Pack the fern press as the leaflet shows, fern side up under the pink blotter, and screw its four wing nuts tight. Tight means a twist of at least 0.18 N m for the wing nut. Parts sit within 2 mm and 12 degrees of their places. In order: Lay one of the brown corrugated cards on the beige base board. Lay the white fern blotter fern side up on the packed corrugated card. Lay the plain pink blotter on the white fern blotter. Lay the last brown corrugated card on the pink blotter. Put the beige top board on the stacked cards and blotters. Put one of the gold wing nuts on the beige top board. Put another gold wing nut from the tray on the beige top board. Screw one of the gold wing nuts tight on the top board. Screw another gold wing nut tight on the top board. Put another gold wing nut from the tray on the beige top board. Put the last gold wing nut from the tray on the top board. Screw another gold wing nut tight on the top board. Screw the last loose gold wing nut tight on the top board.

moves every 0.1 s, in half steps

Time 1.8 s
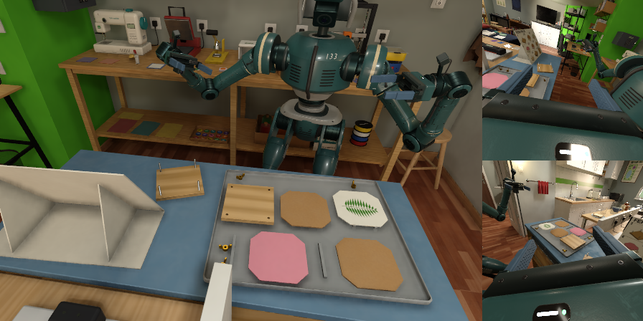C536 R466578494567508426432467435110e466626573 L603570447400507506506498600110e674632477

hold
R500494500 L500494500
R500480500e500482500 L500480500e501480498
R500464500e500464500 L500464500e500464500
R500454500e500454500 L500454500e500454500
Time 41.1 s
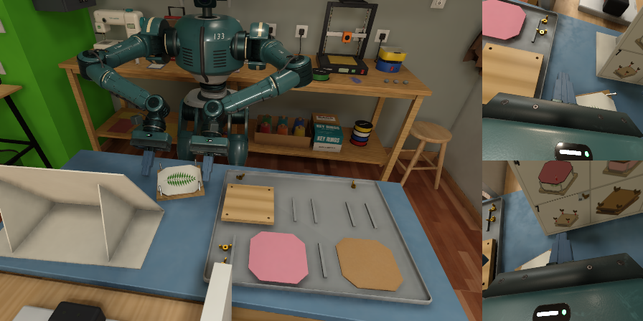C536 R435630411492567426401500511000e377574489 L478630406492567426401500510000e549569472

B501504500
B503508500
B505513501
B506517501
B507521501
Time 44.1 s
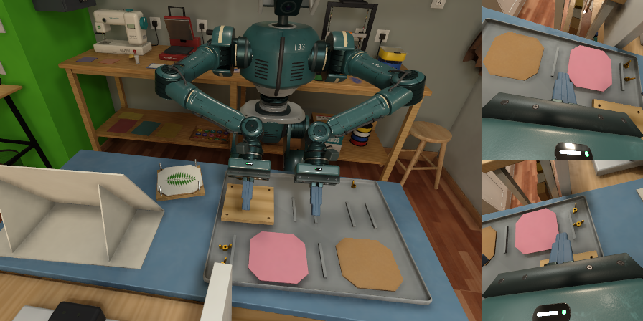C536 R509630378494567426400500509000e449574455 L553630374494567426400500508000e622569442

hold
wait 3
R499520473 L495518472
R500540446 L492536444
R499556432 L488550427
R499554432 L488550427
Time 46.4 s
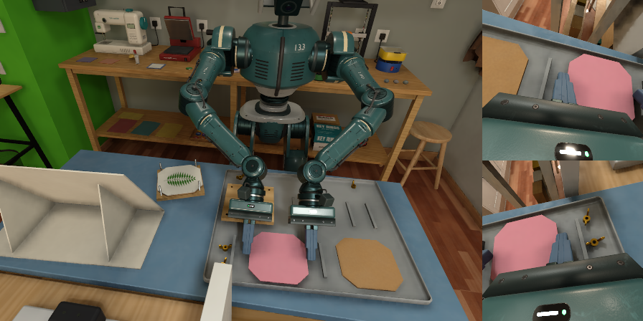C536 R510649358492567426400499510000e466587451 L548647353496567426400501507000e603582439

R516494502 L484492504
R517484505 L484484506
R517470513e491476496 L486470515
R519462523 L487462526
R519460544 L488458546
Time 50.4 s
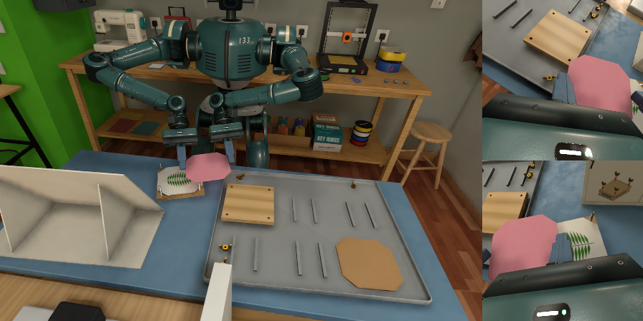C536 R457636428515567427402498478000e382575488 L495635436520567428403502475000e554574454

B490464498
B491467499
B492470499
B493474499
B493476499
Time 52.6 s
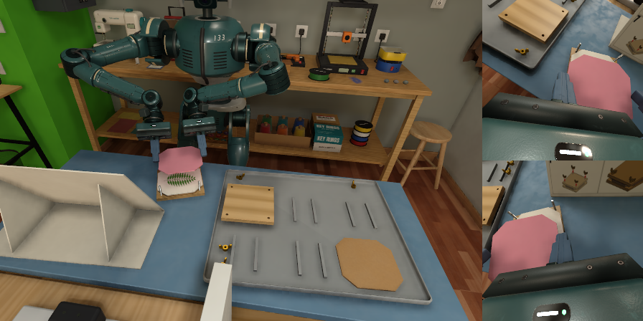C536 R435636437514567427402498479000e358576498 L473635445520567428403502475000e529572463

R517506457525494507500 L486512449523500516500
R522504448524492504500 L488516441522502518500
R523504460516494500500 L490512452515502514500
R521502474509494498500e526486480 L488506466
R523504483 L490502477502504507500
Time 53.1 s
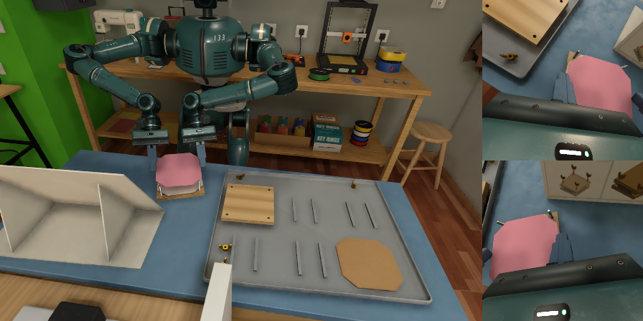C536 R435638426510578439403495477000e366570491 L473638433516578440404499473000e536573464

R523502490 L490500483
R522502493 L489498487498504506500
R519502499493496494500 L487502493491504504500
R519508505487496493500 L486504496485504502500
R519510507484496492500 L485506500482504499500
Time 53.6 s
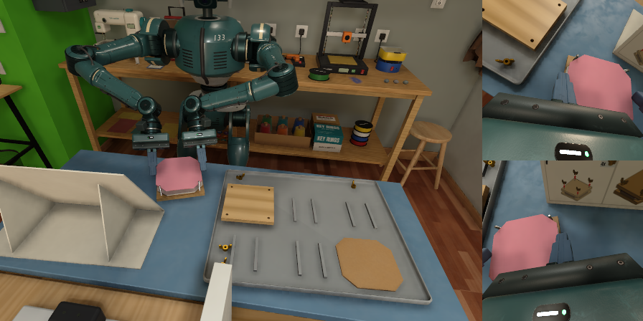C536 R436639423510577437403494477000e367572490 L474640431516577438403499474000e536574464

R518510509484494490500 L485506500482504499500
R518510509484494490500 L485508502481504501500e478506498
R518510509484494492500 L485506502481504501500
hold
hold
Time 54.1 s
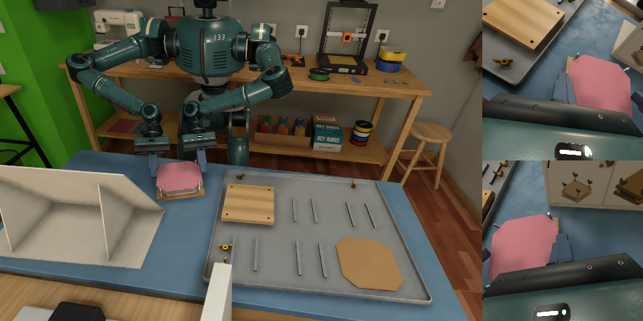C536 R436642424513566426403494478000e364578493 L474642431519566427403499474000e532575463

hold
hold
R519510507 L485506500
R519520507 L485514500
R519520507 L486514498
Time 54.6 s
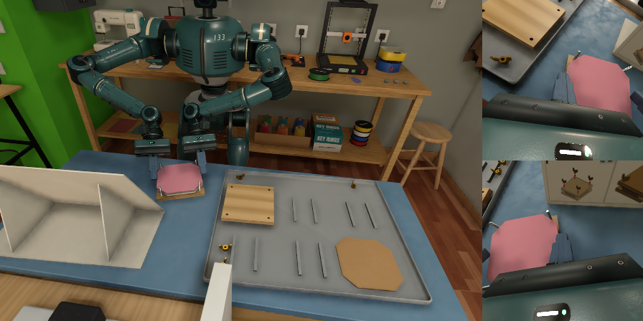C536 R436645423513566426403494478000e365580493 L474644431519566427403499474000e531577464

R519512507 L486508498
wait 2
L486498498
hold
L488498499
R509498504e498496501 L495498503
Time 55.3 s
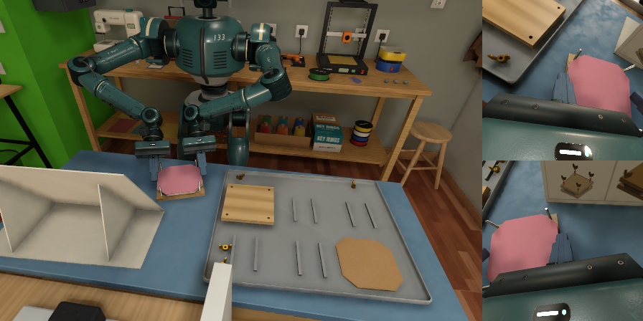C536 R436646424513566426403494478000e365581493 L474645431518566427403498474000e531577464

R499498502e493492504 L505496505
R494500500e490496508 L509496504
R488500499e490496508 L514500504
R488496497 L512498501
R492492498 L508494502
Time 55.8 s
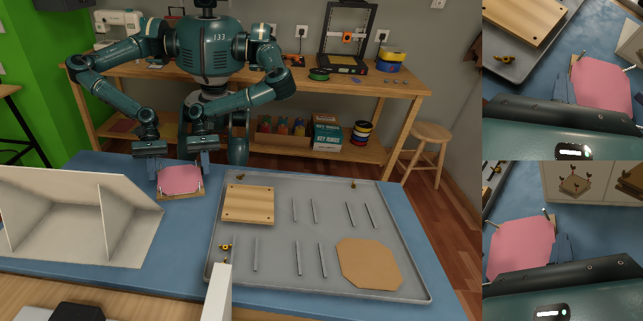C536 R434645423516566426403496476000e363580494 L476644432516566426403497476000e535577464

R495482503 L503482503
R498470506 L499470504
R502462501501506498500 L503462495500504500500
R510460492501512498500 L510460478501510498500
R521466474501522498500e535482470 L522468446501520498500
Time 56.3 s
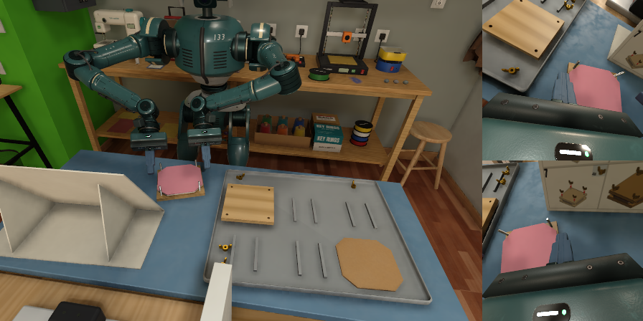C536 R435637423513566426402497481000e362576494 L477636430513566426402497481000e538572464

R530472458501530498500 L531478421501530496500
R534478449501534496500 L537484404503534497500e567466520
R532480448503534497500e573502457 L537484404503534497500e561468520
R525484459503528497500 L530486423502528499500e544482515
R521484468501520498500 L523488442501522498500e530484512
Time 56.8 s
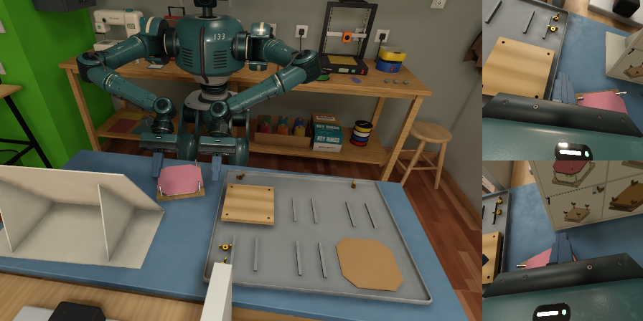C536 R443632411494567426400500508000e379574483 L486632407494567426400500508000e553564468

R510500486500510500500 L511500472
R503500495 L503500488500504500500
hold
hold
hold
hold
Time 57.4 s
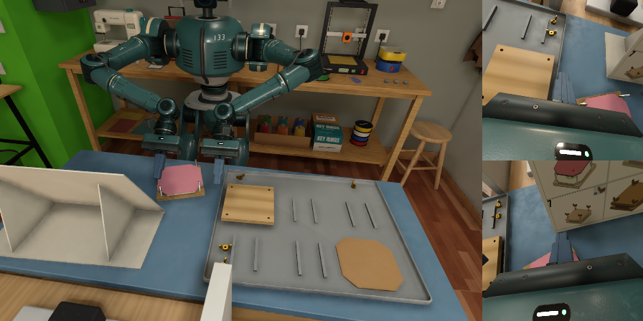C536 R443632410492567426401500511000e382575482 L487632405492567426401500511000e555563469

hold
L499502502
hold
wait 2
B500501500
B501503500
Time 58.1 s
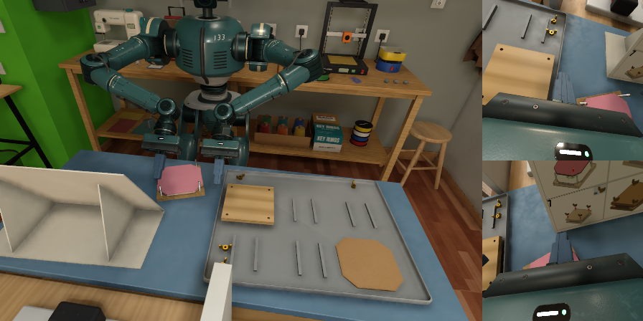C536 R444632410492567426401500511000e382575482 L487632405492567426401500511000e555564469

B501506500
B502509500
B502511501
B503514501
B503517501
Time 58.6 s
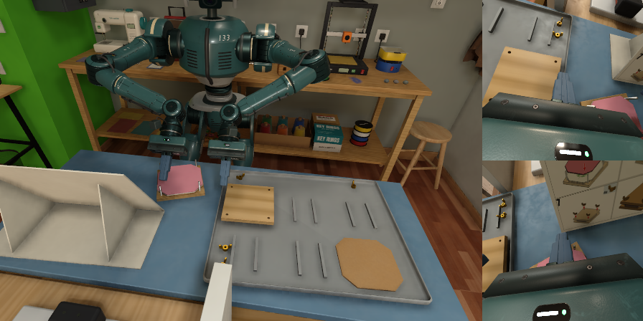C536 R448632408492567426401500511000e387575480 L491632404492567426401500511000e560564468

B503520500
B504523500
B505526501
B505528501
B505530501
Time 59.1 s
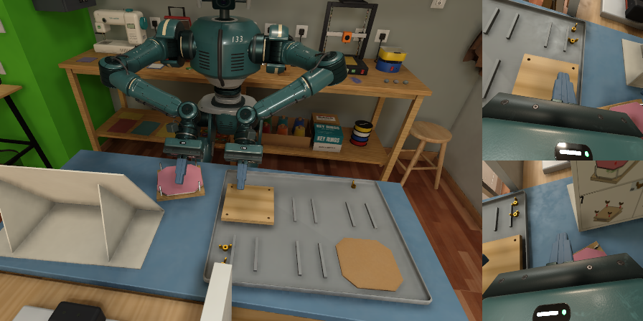C536 R462632404492567426401500510000e399575477 L505632400492567426401500511000e572564464

B506531501
B506533501
B507535501
B507537501
B507539501
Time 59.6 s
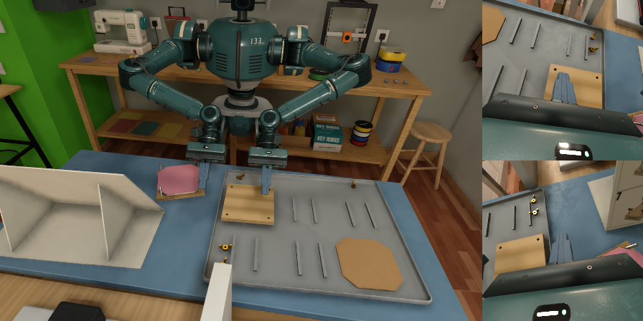C536 R480632399492567426400500510000e416575471 L523632395492567426401500510000e590564459

B507540501
B507540502
B507541502
B508542501
B508541501
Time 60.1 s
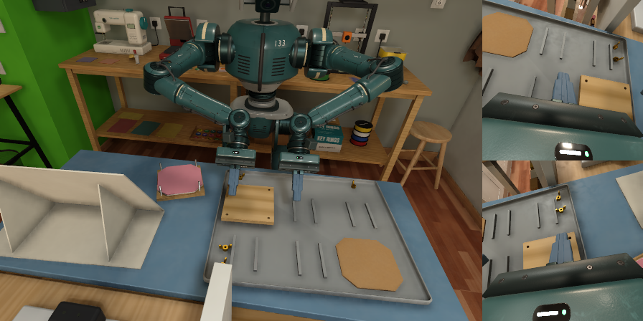C536 R502632393493567426400500510000e438575465 L545632389493567426400500510000e611564454

B508541501
B507541502
B507542501
B507541501
B508540501
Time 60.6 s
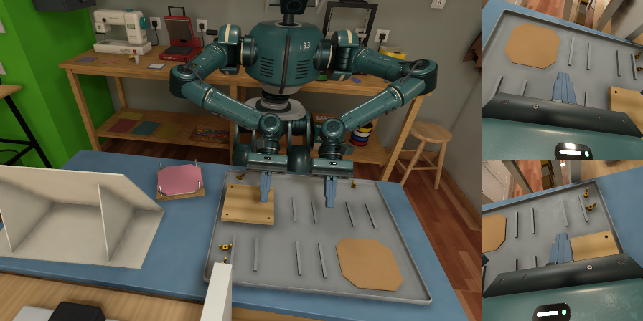C536 R523632387493567426400500509000e459575459 L567632383493567426400500509000e632564448

B507538502
B507538501
B507536501
L500500500 B507535501
B506532501
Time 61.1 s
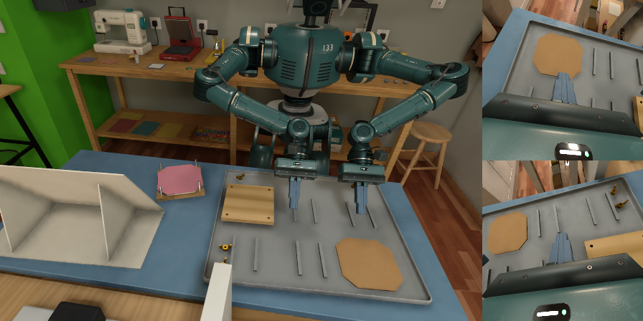C536 R541632382493567426400500509000e478575453 L584632378493567426400500509000e651564443

B505531501
B505528501
B505526501
B504523501
B504521501
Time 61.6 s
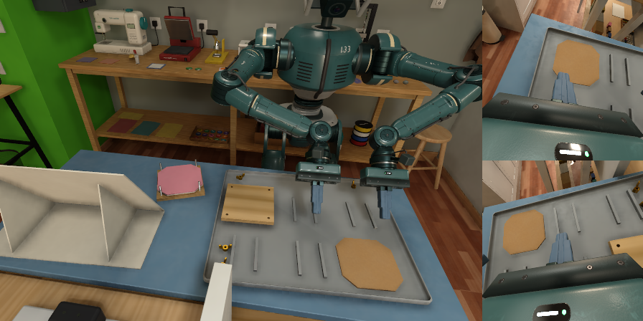C536 R556632378494567426400500508000e492575449 L600632374494567426400500508000e666564440

B503519501
B503516500
B502513500
B502510500
B501507500
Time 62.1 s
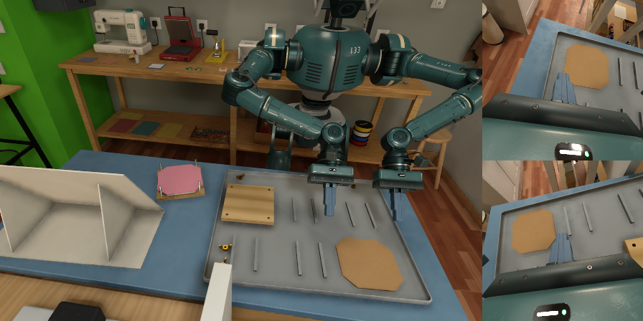C536 R563632376494567426400500508000e500575446 L607632372494567426400500508000e674564438

hold
hold
hold
hold
hold
hold
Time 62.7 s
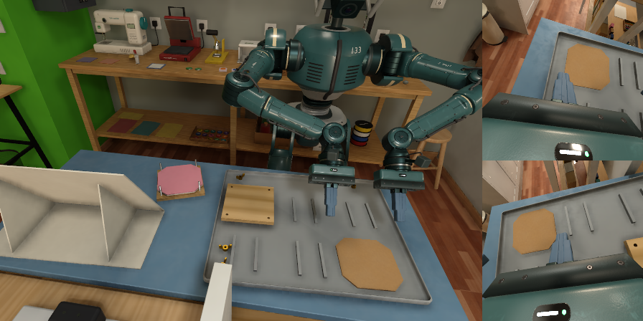C536 R564632376494567426400500508000e501575446 L607632372494567426400500508000e674564438

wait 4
L500498500
hold
hold
hold
R503520474 L499518471
R506540446 L499536440
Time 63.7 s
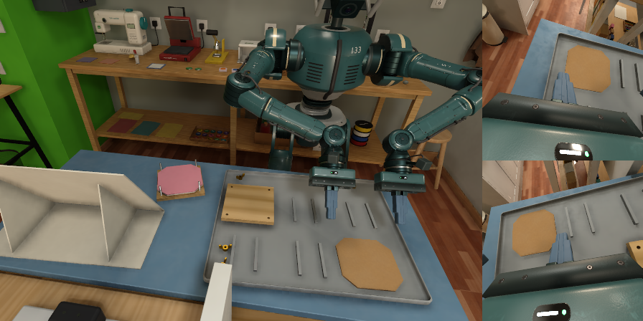C536 R564633374494567426400500508000e502576446 L607633370494567426400500508000e674564437

R506554429 L497550423
R506554429 L497548425
R504542445 L497538441e460526487
R504532462498498499500 L497530458e464518488
R502526476 L498526475
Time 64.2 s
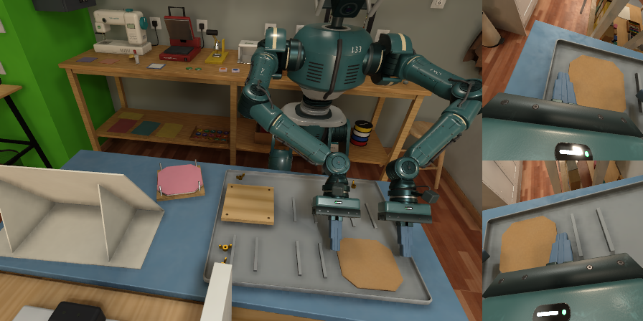C536 R565646358494567426400500508000e513583444 L606644353494567426400500508000e664572434

R500528484 L498526483
R501520488 L499520487
R501518490 L498518491
R504510493 L495510495
R509504498 L492504498
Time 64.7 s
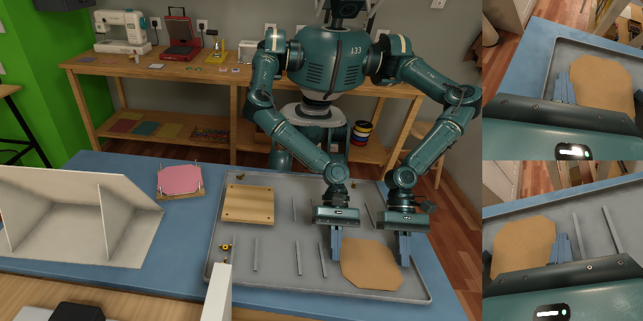C536 R566650356494567426400500508000e517587444 L606649351494567426400500508000e660576433

R510500501 L489500501
R511500499 L489500501
R513500499 L487500501
R516500500 L483500502
hold
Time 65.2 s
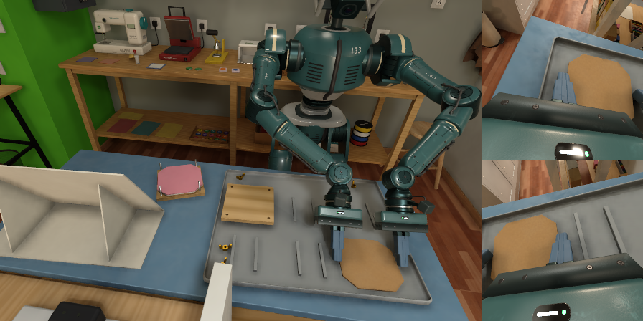C536 R567650355492567426400499509000e519587444 L605648350496567426400501507000e659576433

hold
hold
R516494502 L484494504
R515484504 L484486506
R516470510e491474496 L484470512
R517462521e482470497 L486460523
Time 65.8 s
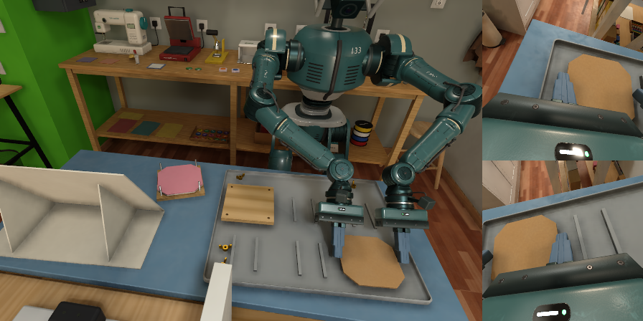C536 R567648356492567426400498509000e518585443 L605646351496567426400501507000e660575433

R518458542 L489456543
R521462563 L490462563
R521470580 L491470580
R521482592e477494502 L492480593501502504500e538476514
R519488592501496496500e467494508 L490486594e530480510
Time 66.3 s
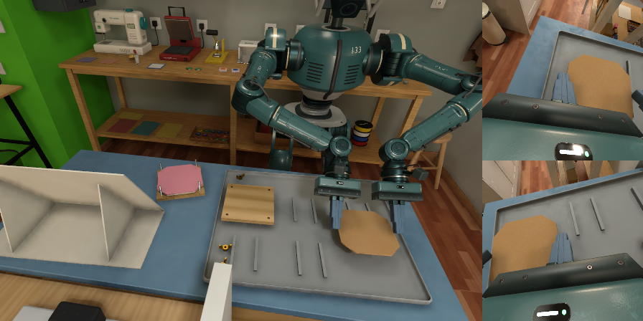C536 R568639372492567426400498510000e508580445 L606638367496567426400501506000e670568436

R514490588501492496500e464492509 L484490595501500504500e521490507
R501492577501484496500e450490516 L470490591501494504500e496502501
R485492564501478496500e436490525 L455490585501486504500e468502489
R474492553502472494500e423486534 L443492582501480504500
R468492550502468494500e419482541 L437492583499476504500
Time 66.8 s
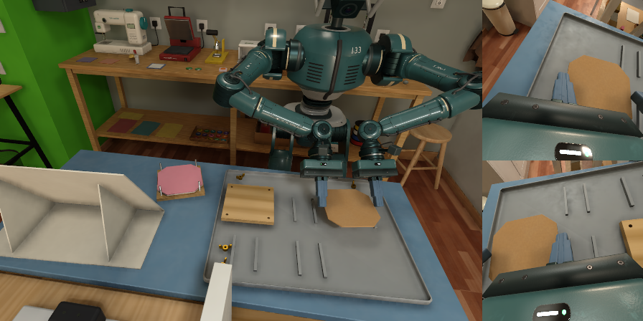C536 R563637390500567426400498498000e494577450 L602636389505567426400501495000e667567435

R467492549501468496500e422482546 L435492582499476504500
R469494548501468496500e427484549 L436492580499476504500
R479494540501472496500 L446492564501480504500
R489496532502478494500 L457494547499486504500
R501496519502486494500 L471496525
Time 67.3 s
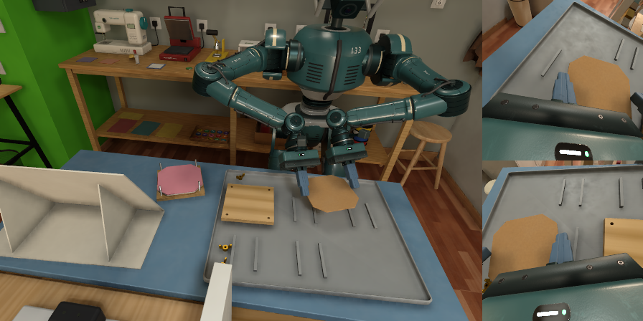C536 R552636400516567427403498477000e477574461 L590634407521567428404502473000e648572431

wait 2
R517498506
hold
B500499500
B499496500
B498493500
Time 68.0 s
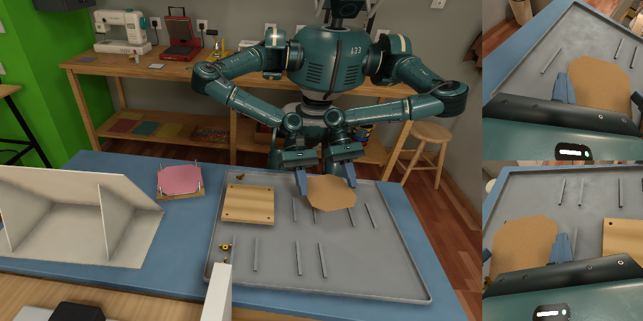C536 R552636400517567428403498476000e475573462 L589634408522567429404502473000e646572431

B498490499
B497487499
B497483499
B496481500
B495478500
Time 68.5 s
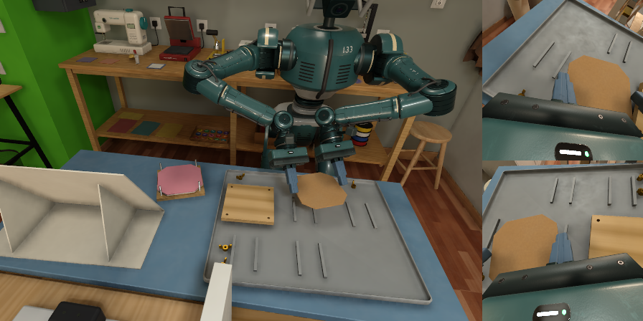C536 R544636402517567428403498476000e468573465 L582634410522566428404502473000e639572433

B494476499
B494473499
B494471499
B494469499
B493467498
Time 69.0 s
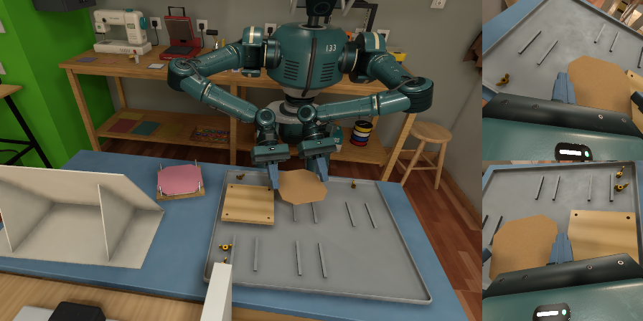C536 R530636406516567428403498477000e454573469 L568634414521567428404502473000e625572438

B492465498
B492463499
B492462499
B492461499
B491460498
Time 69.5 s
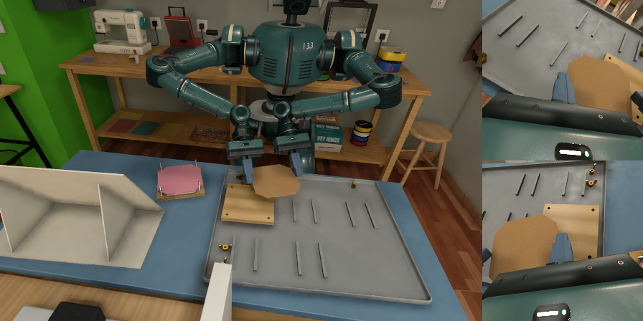C536 R511636413516567428403498477000e435573476 L548634420521567428404502474000e606572443

B491459499
B491459499
B491459499
B491458498
B491459498
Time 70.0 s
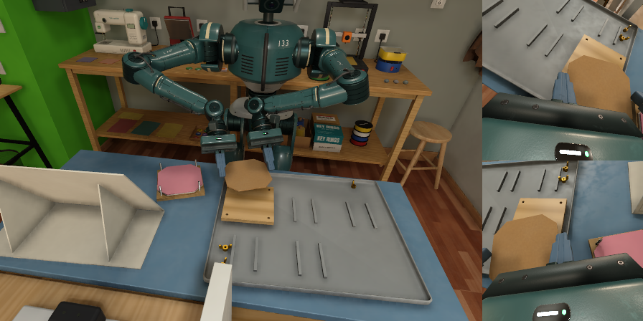C536 R489636419516567427403498478000e414573483 L527634427521566428403502474000e584572450

B491459498
B491459499
B492460499
B492462499
B492463498
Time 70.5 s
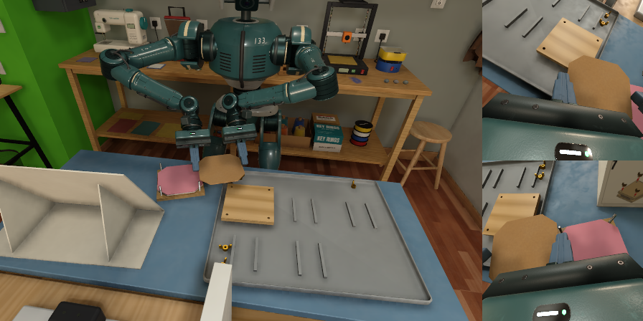C536 R470636426515567427402498478000e393573490 L508634433520566428403502475000e563572456

B492464498
B492466499
B493468499
B494470499
B494472499
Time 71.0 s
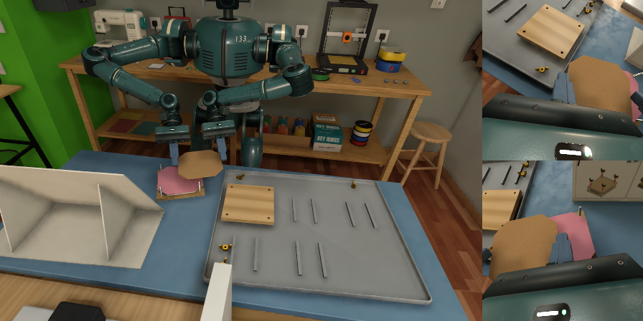C536 R452636432515567427402498478000e376573497 L490634439520566428403502475000e546572461

R515498506 B494474499
B495477499
B496479499
B496482499
B497486499
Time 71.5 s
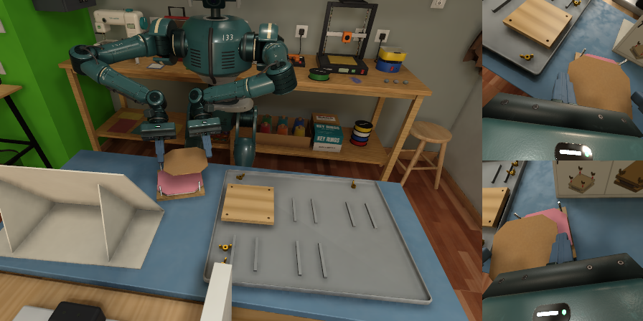C536 R439636436515567427402499479000e364573501 L477634443520566428403502476000e534572465

B497488500
B498491500
B499494500
hold
hold
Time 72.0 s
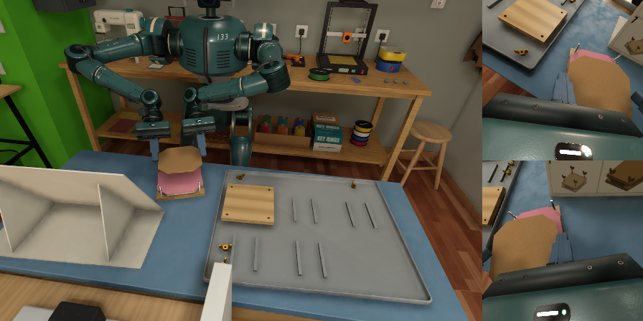C536 R435636437515567427402498479000e360573502 L473634444520566428403502476000e530572466

hold
hold
R517498506
R519498507 L486498498
hold
hold
